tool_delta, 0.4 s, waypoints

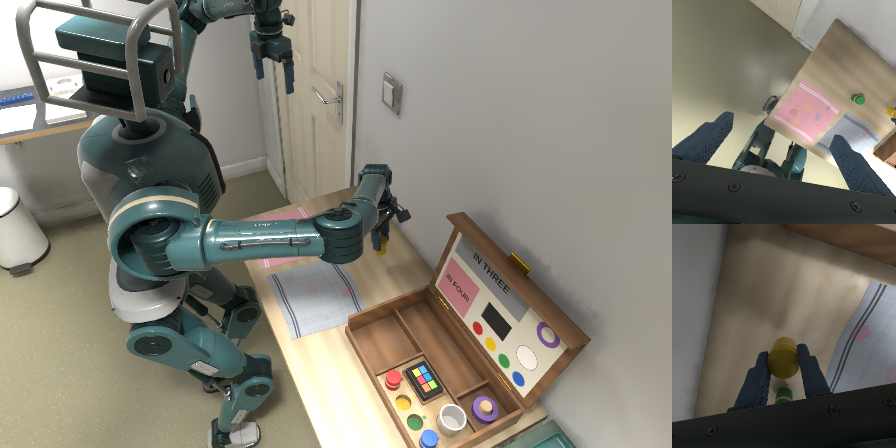R 124 843 801, 12 99 -7, -57 1 -82, 30. L -161 533 1091, 1 100 0, 72 0 -70, 110. Base. Camera 944, 0 70 72, 100 0 0

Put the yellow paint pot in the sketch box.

R593614475499500500488 L500500500500500500500
